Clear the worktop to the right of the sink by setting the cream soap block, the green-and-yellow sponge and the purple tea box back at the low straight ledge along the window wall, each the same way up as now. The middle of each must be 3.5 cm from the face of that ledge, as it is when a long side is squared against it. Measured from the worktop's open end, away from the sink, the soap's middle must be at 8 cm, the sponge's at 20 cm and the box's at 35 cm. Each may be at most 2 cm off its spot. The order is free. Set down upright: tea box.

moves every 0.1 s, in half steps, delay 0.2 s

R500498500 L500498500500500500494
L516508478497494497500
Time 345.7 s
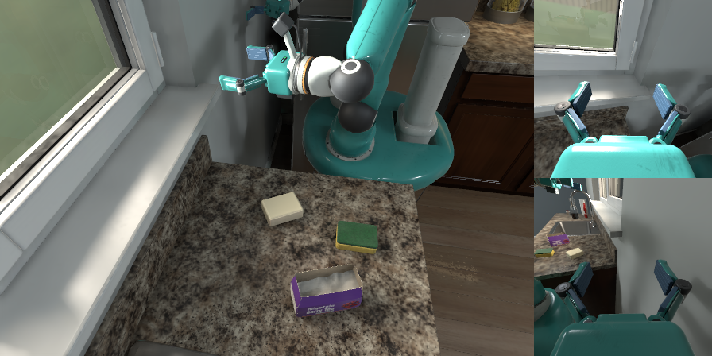C546 R495599521448507415415489551096e586557568 L484577400412510547545488588096e568553435

L541524443490486491500
L557532421486482489500
L559536415488482488500
L558538413487480486500
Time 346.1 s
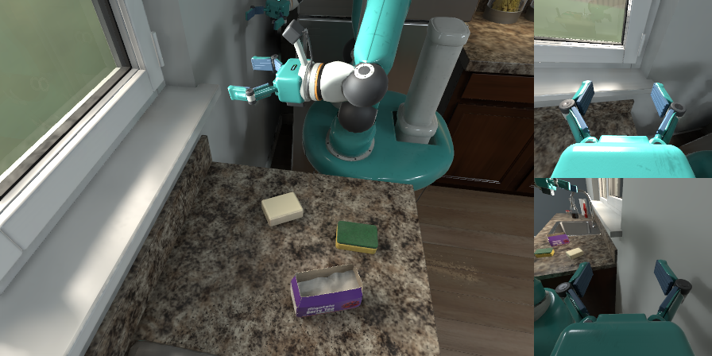C546 R495599521448507415415489551096e586557568 L491581390409517538537492592090e563552435

L561538414487480486500
L561536414489482485500
L560536413488482483500
L560538413490480482500
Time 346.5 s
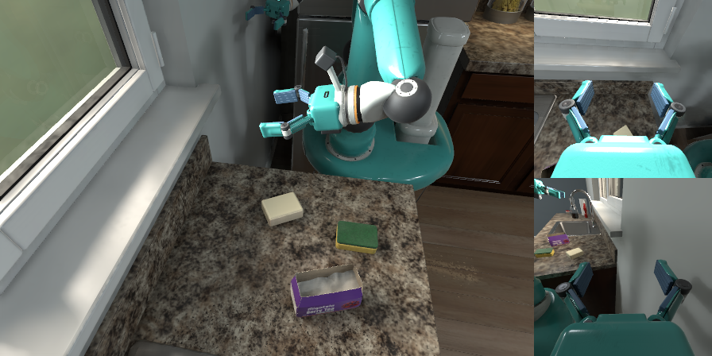C546 R495599521448507415415489551096e586557568 L504590372407528523523497597090e557554427

L561538414495478483500
L561536414497478484500
L561536414499478483500
L563538414499478483500
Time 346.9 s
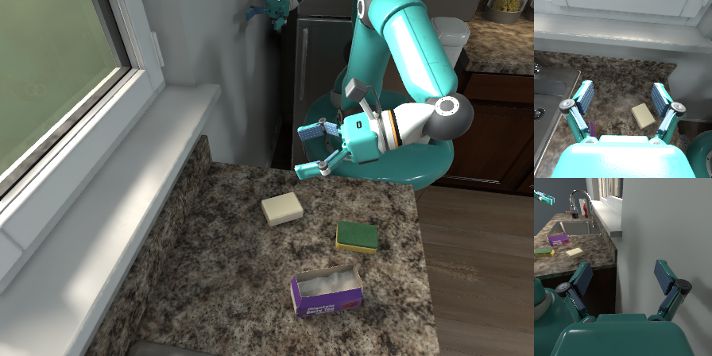C546 R495599521448507415415489551096e586557568 L515597355409539510510500599090e557556420

L563538414501478482500
L561536414501478482500
L561536414501478482500
L546528436501484487500
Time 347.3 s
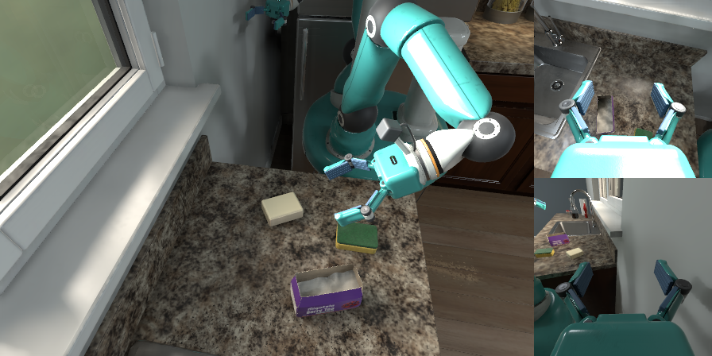C546 R495599521448507415415489551096e586557568 L528606337414550496495499600090e559560408

L521512469499492494500
hold
hold
hold
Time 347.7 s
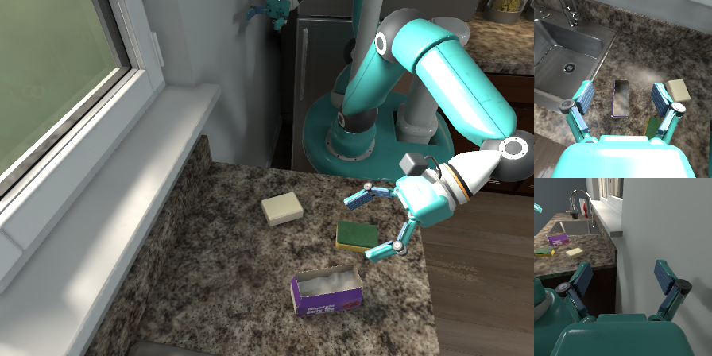C546 R495599521448507415415489551096e586557568 L535610326418557489486500599090e562564400

hold
L502496499
L502494499
hold
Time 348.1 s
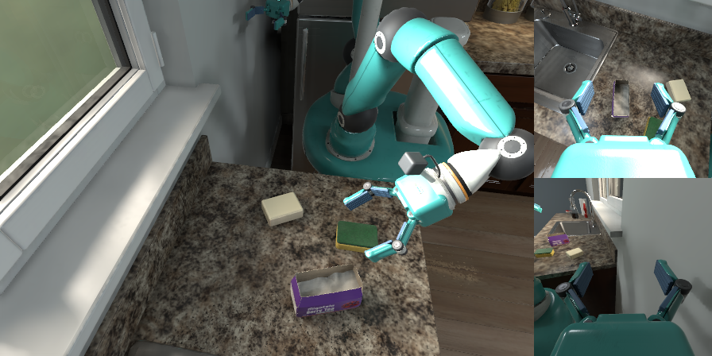C546 R495599521448507415415489551096e586557568 L535610326418557488486500599090e562563400

hold
hold
R500500500 L500500500
R500510500e500514500 L500510500e499512503
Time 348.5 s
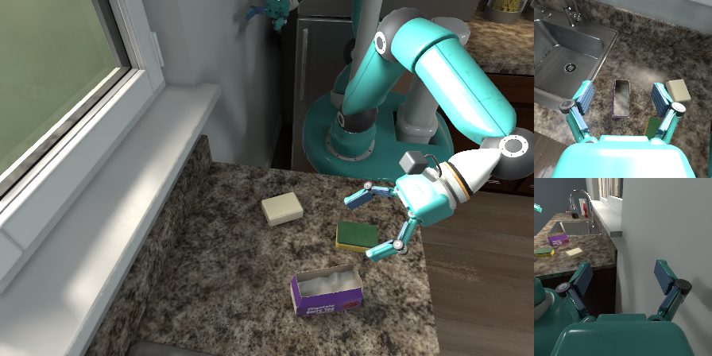C546 R495599521448507415415489551096e586557568 L535610326418557488486500599090e562564400

R500524500e502530499 L500526500e499528503
R500538500e500540500 L500538500e499540503
R500546500e496542502 L500546500e500542500
R500550500e495542502 L500548500e500542500
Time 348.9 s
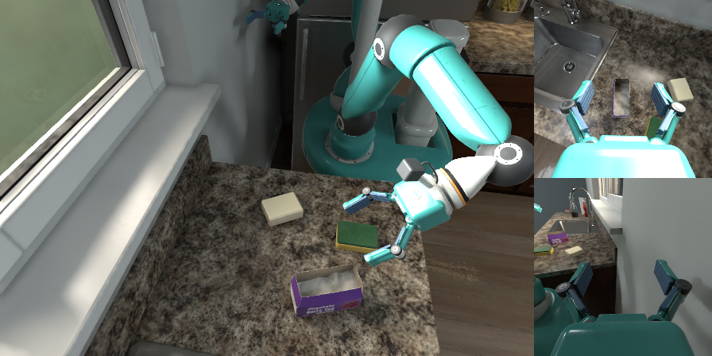C546 R495604521448507415415489551096e586560568 L535615326419557488486500599090e562566400

R500544500e498542501 L500542500e500542500
R502538499e502542499 L500538500e499540503
R502536499e502542499 L500536500e499540503
R502536499e502542499 L500536500e499540503
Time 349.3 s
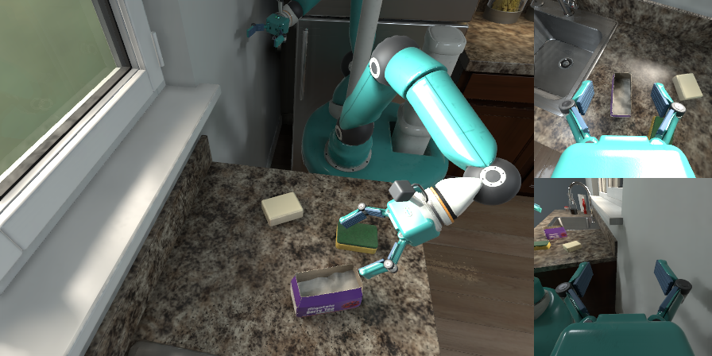C546 R495615521448507415415489552096e585572569 L535626326418557488486500599090e562578400

R500540500e500542500 L500540500e500542500
R500538500e500542500 L500538500e500542500
R500536500e500542500 L502538499e500540500
R500536500e500540500 L502536499e499540503
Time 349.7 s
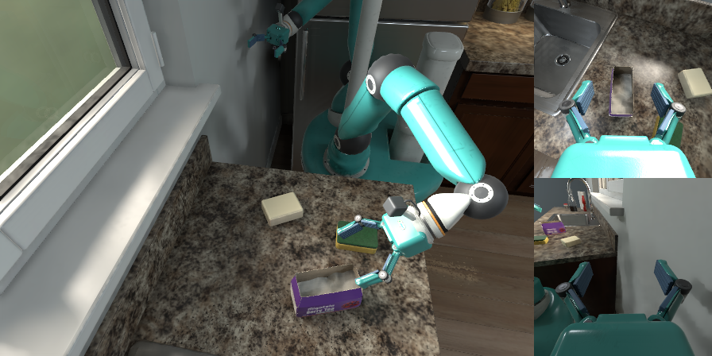C546 R495623521448507415415489551096e585578569 L535634326418557488486500599090e562585400

R500536500e500540500 L500536500e499540503
R500534500e504540498 L500532500e499540503
R500522500e508538499 L500522500e499536503
R500508500e506522499 L500510500e499520503
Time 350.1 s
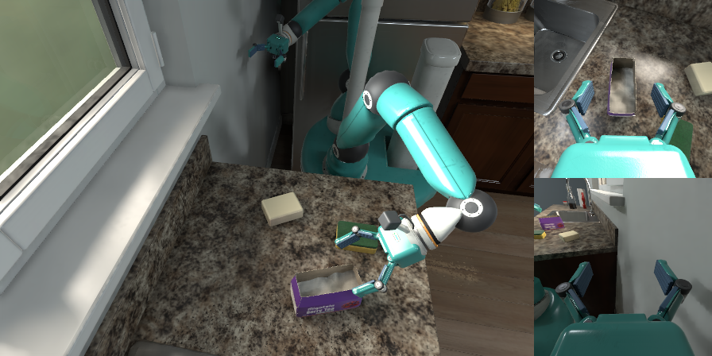C546 R495633521448507415415489551096e586589569 L535643326418557488486500599090e562596400

hold
hold
hold
hold
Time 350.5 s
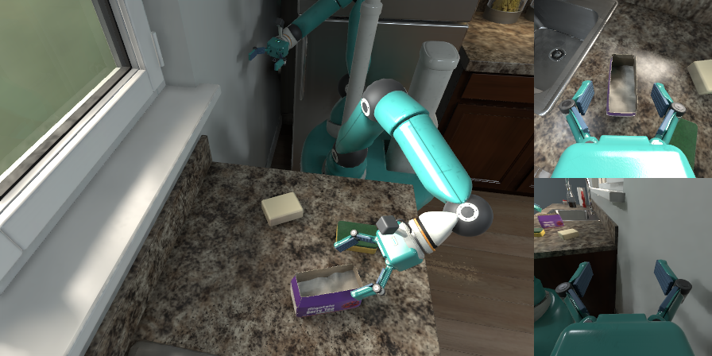C546 R495634521448507415415489551096e586592568 L535645326419557488486500599090e562598400

L490516498
L479536496
R500498500 L476544495
L479542496500500500482
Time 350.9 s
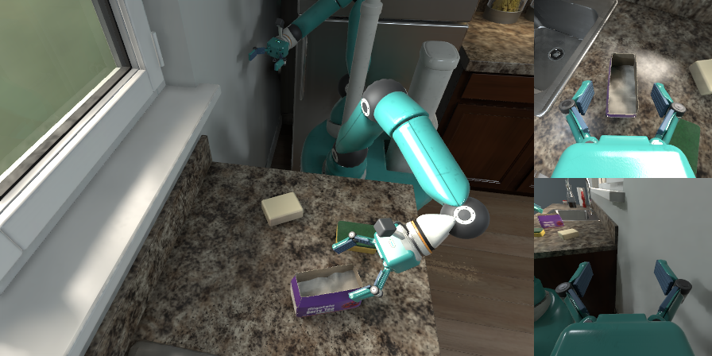C546 R495634521448507415415489551096e586592568 L533649326418557488486500599090e562599400

L484538498
L488532499
R500498500 L495518498
hold
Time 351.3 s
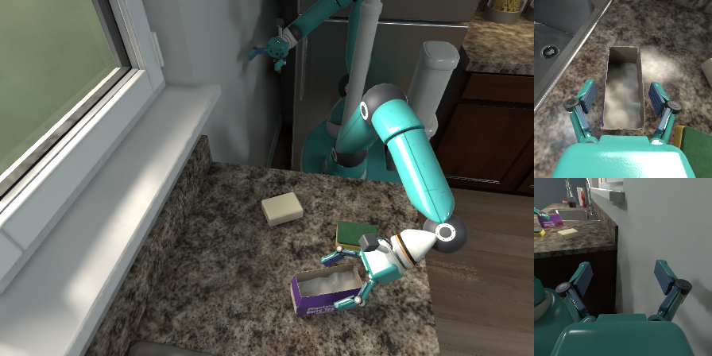C546 R495634521448507415415489551096e586592568 L529658325418557489486500599073e562600398

hold
L500496500499500498488
hold
hold
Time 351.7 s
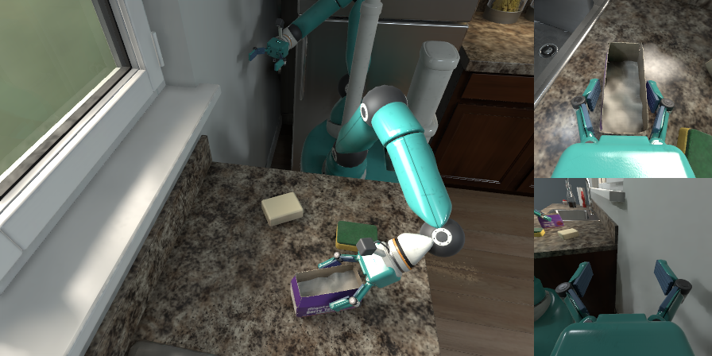C546 R495634521448507415415489551096e586592568 L529659325419557488486500599072e561600397

hold
hold
hold
L500496500
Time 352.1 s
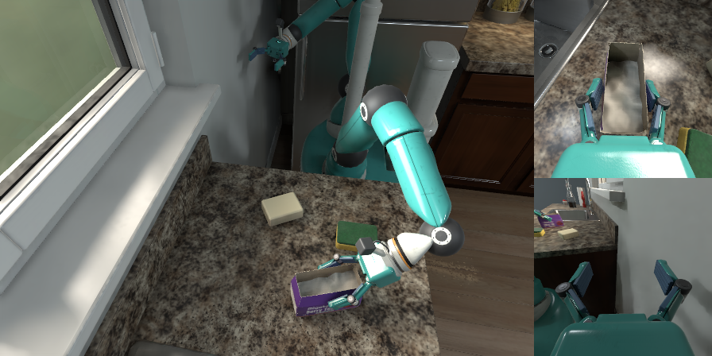C546 R495634521448507415415489551096e586592568 L529659325419557488486500599065e561600397

L500486500
L500472500
L501462502
L501460502
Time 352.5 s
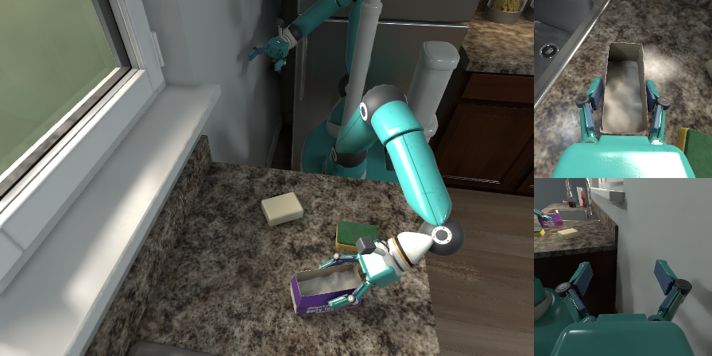C546 R495634521448507415415489551096e586592568 L529656325419557488486500599065e561600398

L500472500
hold
hold
hold
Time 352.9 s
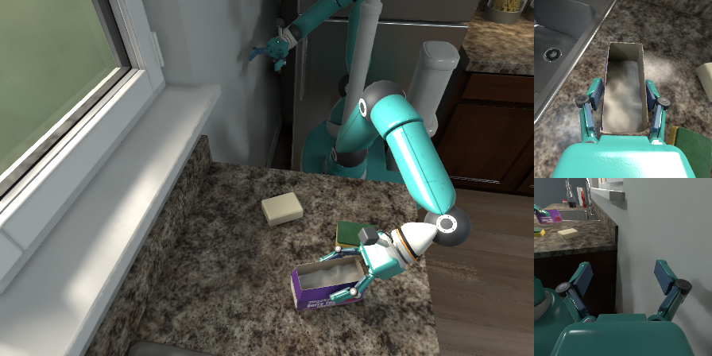C546 R495634521448507415415489551096e586592568 L529651325419557488486500599065e561599400

L466494508500484500500
L434492518500470500500
L416490528500466500500
L418492527500466500500
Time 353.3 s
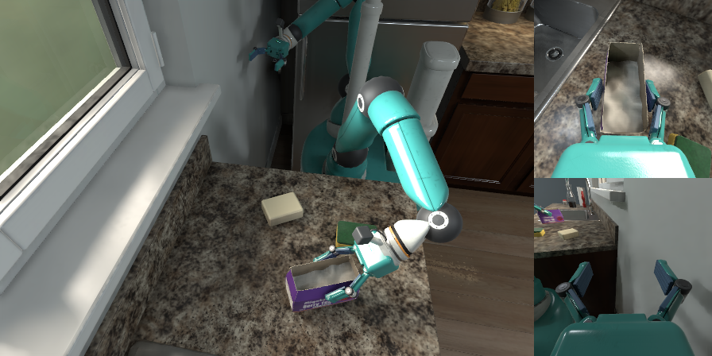C546 R495634521448507415415489552096e586592568 L522651327421557480475500597065e559595406

L421494524499464503500
L421494524497464503500
L420492526496464506500
L422492525496466506500
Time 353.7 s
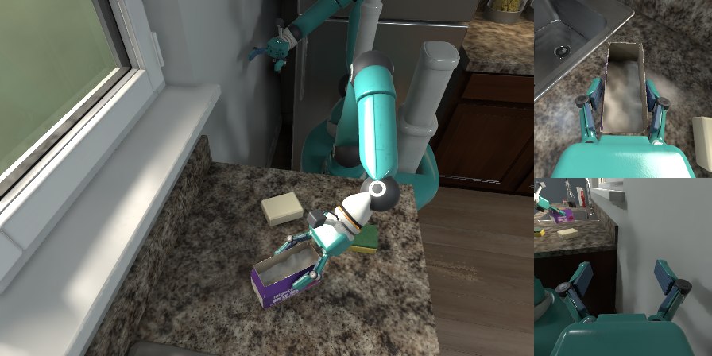C546 R495634521448507415415489552096e586592568 L504650332428556459451501587065e559590421

L424494527498466505500
L427494523498468505500
L442490517498476505500
L463494514501484502500
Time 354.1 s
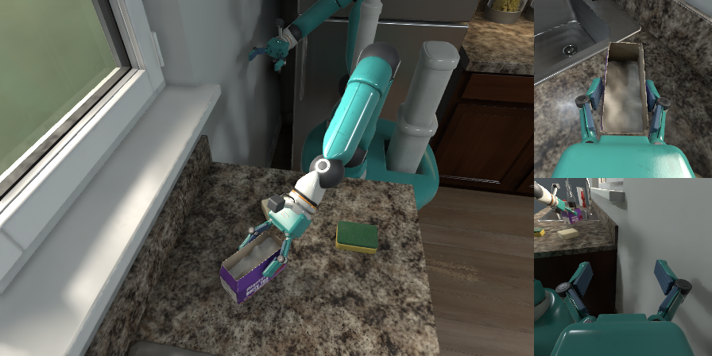C546 R495634521448507415415489552096e586592568 L488650337439552441431501572065e564589423

L474498511502488499500
L474498511502488499500
L471496508502488499500
L463498510502484499500
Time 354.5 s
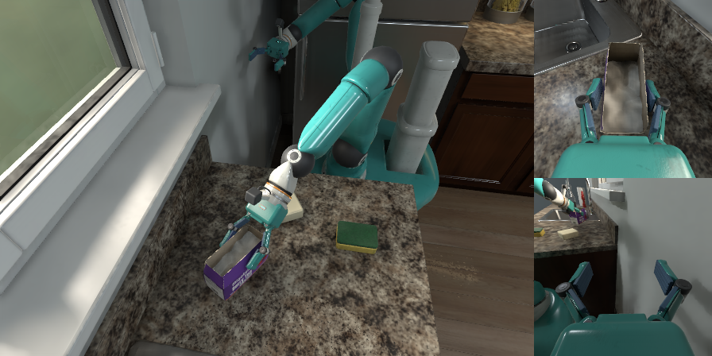C546 R495634521448507415415489552096e586592568 L482650340445553435424500565065e564590421

L444504518504476498500
L429508522504472498500
L425512524504472498500
L434516520504476498500
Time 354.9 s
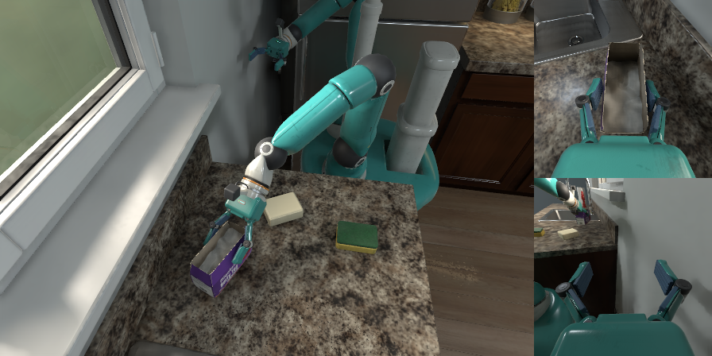C546 R495634521448507415415489552096e586592568 L469651343458555428413500550065e555593413

L448520516502482499500
L459524511500490500500
L470522507498496501500
L482516504
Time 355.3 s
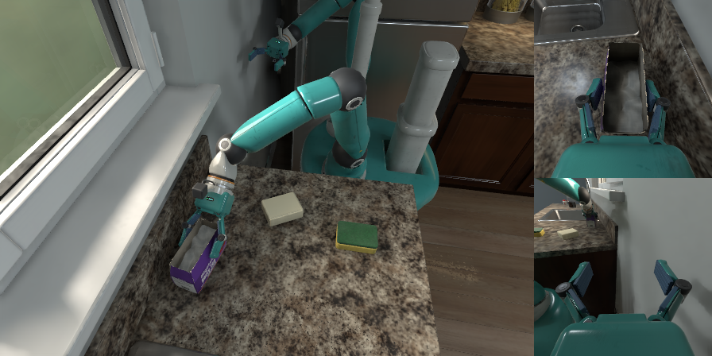C546 R495634521448507415415489552096e586592568 L457656347470557424407500537065e540597409

L492506501
hold
hold
L500498500500500500500
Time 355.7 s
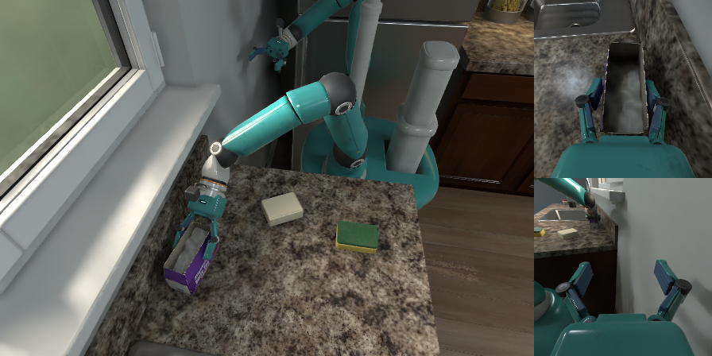C546 R495634521448507415415489551096e586592568 L455659348470556423407500537065e537599409

hold
hold
hold
hold
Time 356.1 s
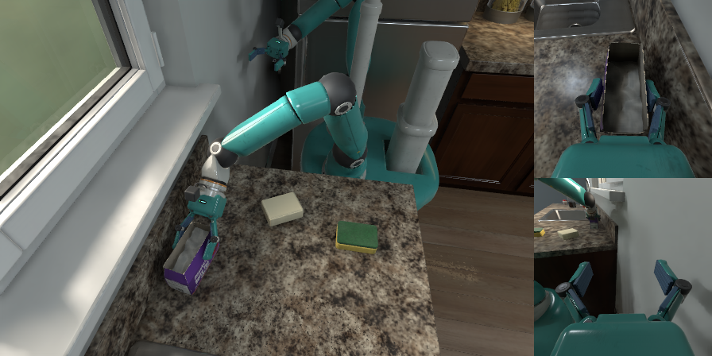C546 R495634521448507415415489551096e586592568 L455659348470556423407500536065e537599409

hold
hold
hold
hold
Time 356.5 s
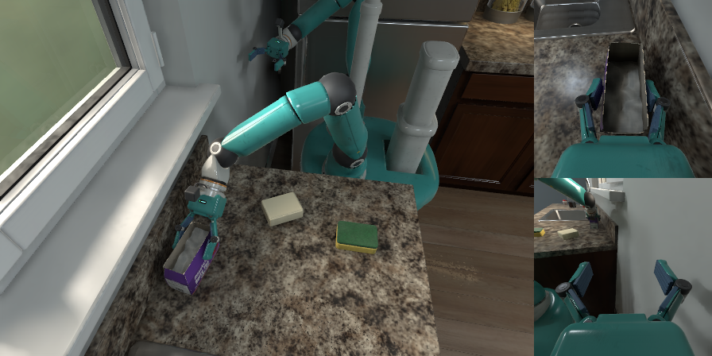C546 R495634521448507415415489551096e586592568 L455659348470556423407500536065e537599409

L500498500500500500517
hold
hold
hold
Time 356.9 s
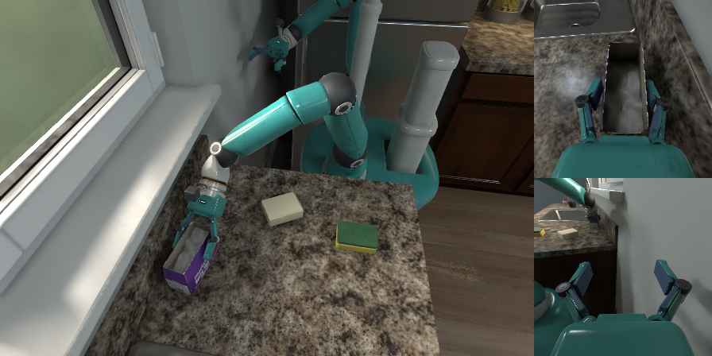C546 R495634521448507415415489551096e586592568 L455659348470556423407500536068e537599409

hold
hold
L503476503500502500500
L510438507498506501500
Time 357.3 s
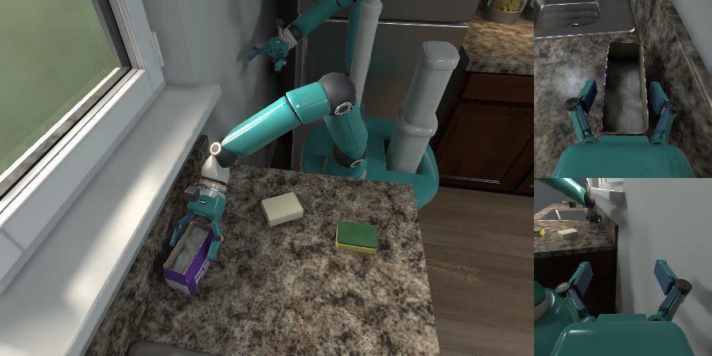C546 R495634521448507415415489551096e586592568 L455659348470556423407500536082e537599409

L528426499498512501500
L555450480500518500500
L575478463500522500500
L585490459497522503500
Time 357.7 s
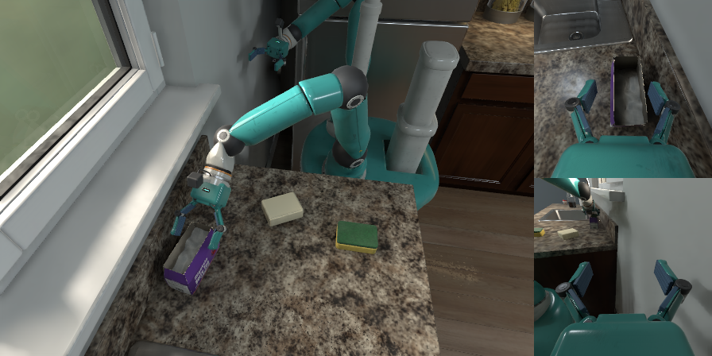C546 R495634521448507415415489551096e586592568 L461648347463556425410500544082e548595411

L574508465497520503500
L554540474502518499500
L530566485507512495500
L513574494508504492500
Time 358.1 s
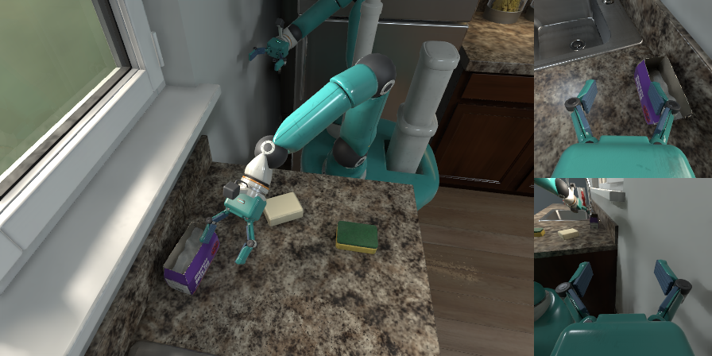C546 R495634521448507415415489551096e586592568 L476651339451554432418500558082e559591416

L492562501506500493500
L470542507
L458520508
L458504508501500502500
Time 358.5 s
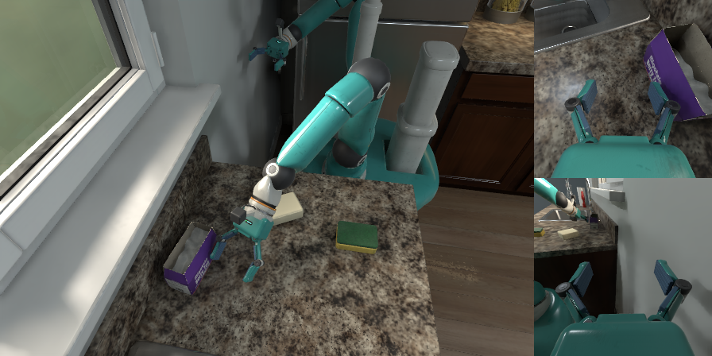C546 R495634521448507415415489551096e586592568 L475664339452559435420501559082e554593412

L460498509
L466496506
L474496505498500501500
hold
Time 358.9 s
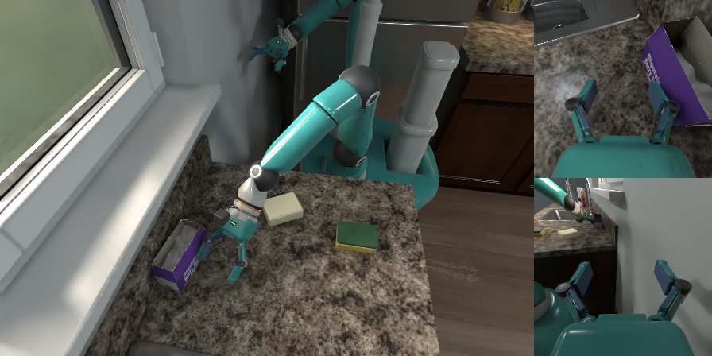C546 R495634521448507415415489552096e586592568 L466665340452559435419500559082e549595409

hold
hold
L536478502500508500507
L571458504498516501500
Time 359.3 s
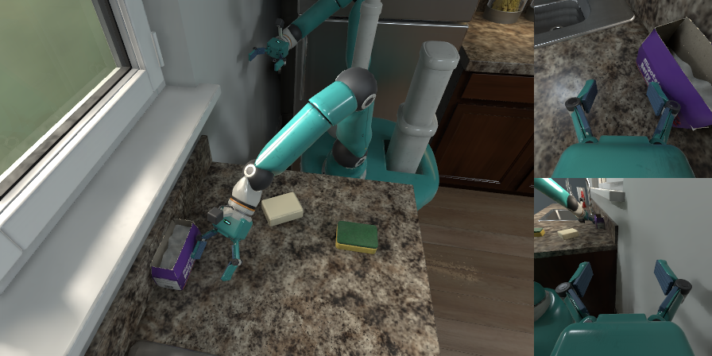C546 R495634521448507415415489551096e586592568 L465665341452559435419500559081e548596409

L589444509495522504500
L584446513495524504500
L570464515499522503500
L559482516502518499500
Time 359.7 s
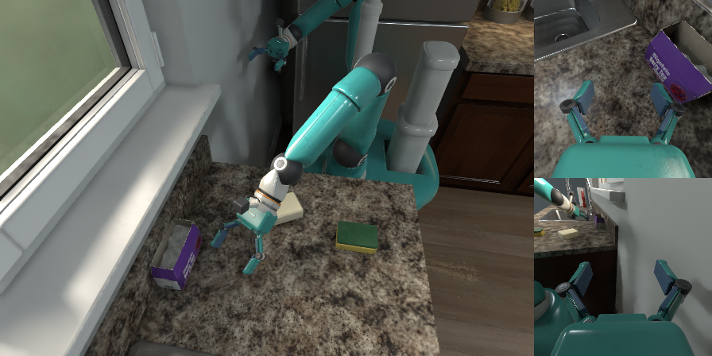C546 R495634521448507415415489551096e586592568 L481655342441556441429500571089e562590420

L554492514501516497500
L557492516501518497500
L575496522502524495500
L593498527504532494500
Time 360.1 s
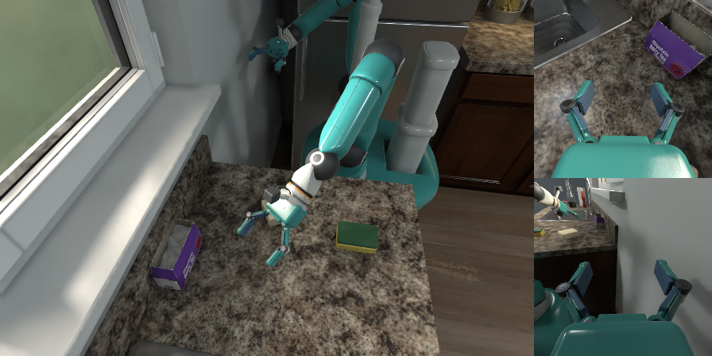C546 R495634521448507415415489551096e586592568 L492653345435556448438500578089e566588427

L593500529504536494500
L586502528504538494500
L577504525505538496500
L573504523503540497500
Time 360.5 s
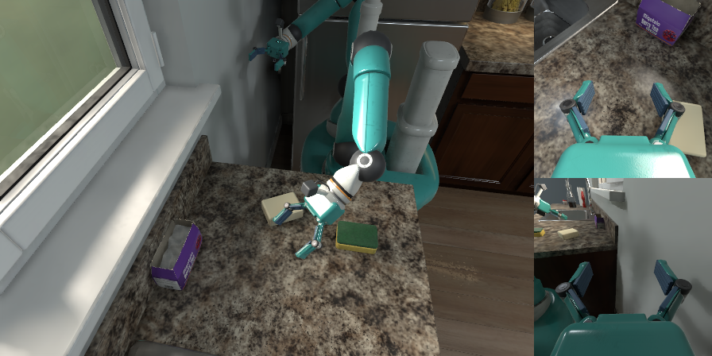C546 R495634521448507415415489551096e586592568 L513653351426560469461501592089e558587435

L572502521501540497500
L572502521500540500500
L573502523502540499500
L573502523501540497500
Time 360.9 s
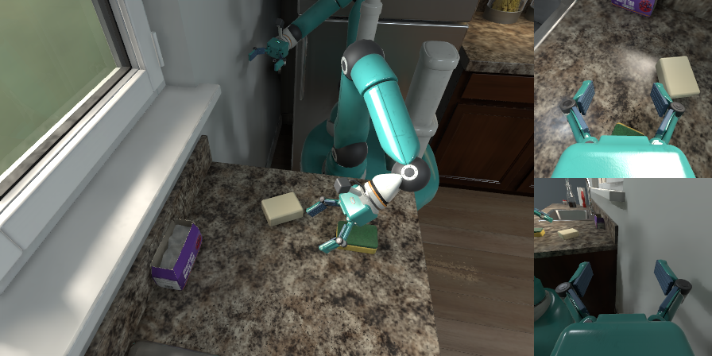C546 R495634521448507415415489551096e586592568 L529653356421561491489501599089e555589424

L573502523501540497500
L566502521502536499500
L540502511500522500500
L514500503
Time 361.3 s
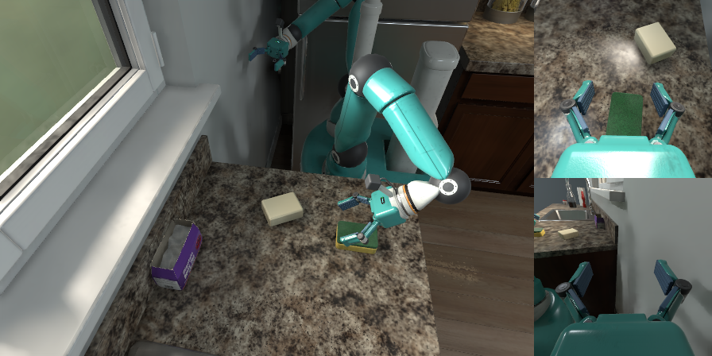C546 R495634521448507415415489551096e586592568 L544654361422561514517500599089e558592413

hold
hold
hold
L500502500
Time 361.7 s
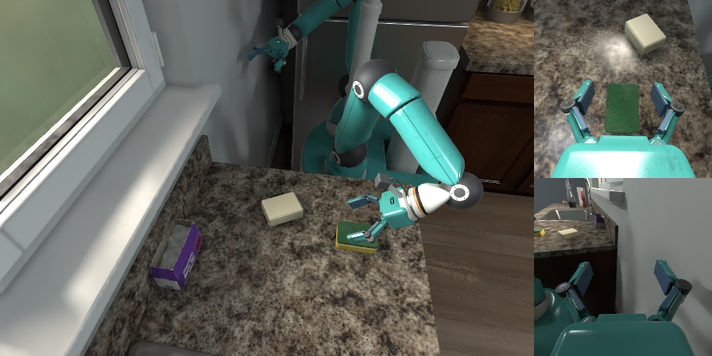C546 R495634521448507415415489551096e586592568 L546654362423561516521501598089e559593412

L500518500
L500534500
L500544500
L498544501500500500482
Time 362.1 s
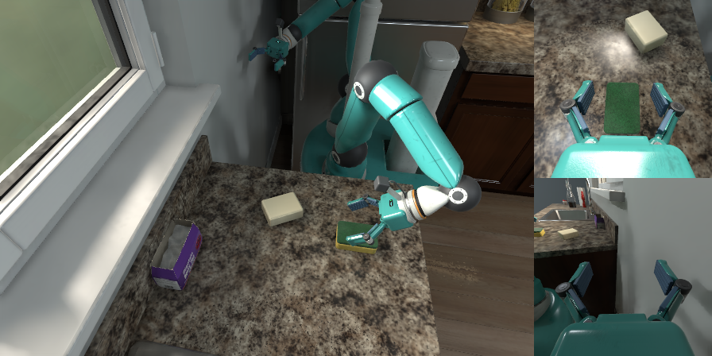C546 R495634521448507415415489551096e586592568 L546658362423561516521500598089e560594410

L498538501
L500530500
L500516500
hold
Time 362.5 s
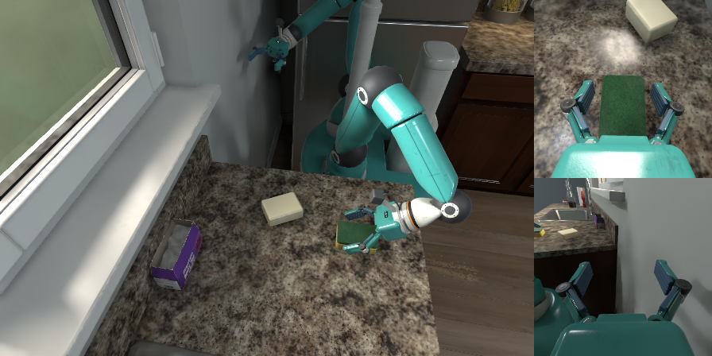C546 R495634521448507415415489551096e586592568 L546666362422561516521500598085e561595408

L500498500
L500498500502500499480
hold
hold
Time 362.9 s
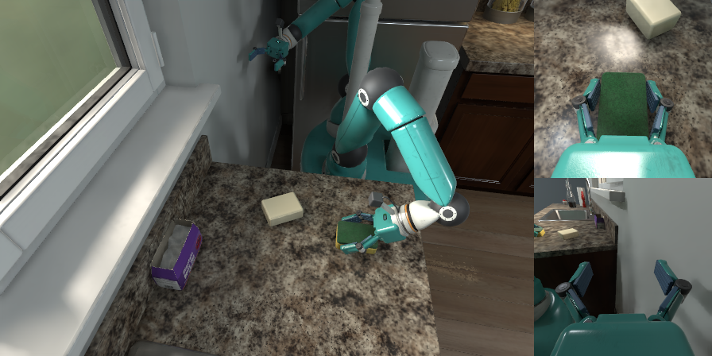C546 R495634521448507415415489551096e586592568 L545668362423561516521500598069e561595407

hold
L500496500
L500486500
L500474500
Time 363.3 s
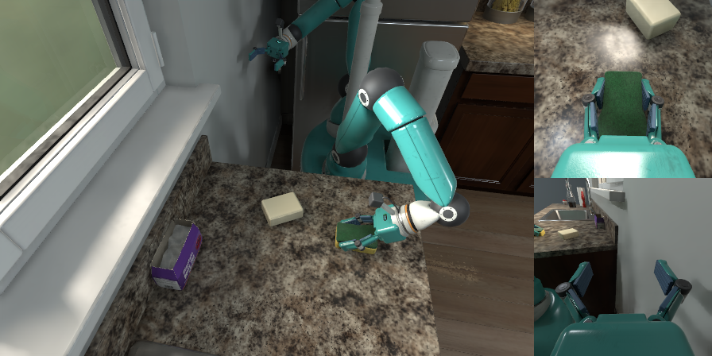C546 R495634521448507415415489551096e586592568 L546668362423561517521500598053e561595406

L500464500
L500460500
L500474500
hold
